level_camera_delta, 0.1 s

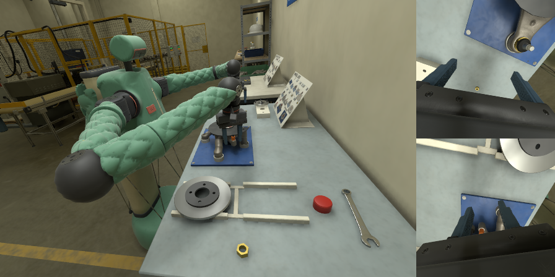R 56 368 688, -1 100 4, -98 0 -22, 50. L 133 359 1175, 0 100 -4, -100 0 -2, 110. Base. Camera 535, -6 45 89, 99 12 0

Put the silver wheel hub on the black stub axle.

R497502454499493500500 L528500535501503500500 B500500500
